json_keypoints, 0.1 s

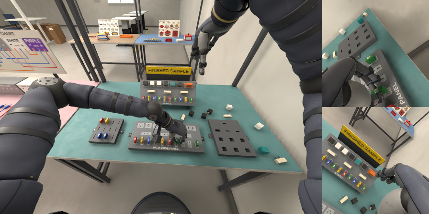R 494 -123 399, 0 0 -100, 100 0 0, 96, tips 15 -12 123, 21 106 124, 4 106 125, -13 107 122, -28 104 102. L 390 -79 58, 0 -2 -100, 4 100 -2, 5, tips 15 -37 124, 24 -56 125, 6 -57 125, -10 -42 56, -22 -41 51. Base. Head 0 45. Camera 132 0 550, 71 0 -71, 0 -100 0
{"right": {"points": [494.1, -123.3, 519.2, 436.1, -123.3, 399.2, 552.1, -123.3, 399.2], "thumb": [14.9, -12.0, 123.1], "index": [21.1, 105.7, 124.2], "middle": [3.9, 106.2, 125.3], "ring": [-12.5, 106.7, 121.6], "little": [-28.2, 104.4, 102.2]}, "left": {"points": [390.3, -76.1, 177.9, 390.8, -66.3, 57.6, 389.8, -90.9, 58.1], "thumb": [14.8, -36.8, 124.0], "index": [24.0, -56.3, 125.2], "middle": [6.4, -56.7, 125.2], "ring": [-10.2, -42.4, 56.0], "little": [-21.7, -41.4, 50.8]}, "base": [0.0, 0.0, 0.000], "head": [0.002, 0.786]}

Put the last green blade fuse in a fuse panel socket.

{"right": {"points": [494.0, -123.2, 519.3, 436.0, -123.2, 399.3, 552.0, -123.2, 399.3], "thumb": [14.9, -11.9, 123.1]}, "left": {"points": [390.5, -76.2, 175.7, 390.8, -68.6, 55.5, 390.1, -88.6, 56.0], "thumb": [15.9, -47.9, 120.5], "index": [22.9, -51.4, 123.6], "middle": [5.7, -51.2, 122.7], "ring": [-10.4, -42.7, 55.9], "little": [-21.1, -41.0, 51.0]}}
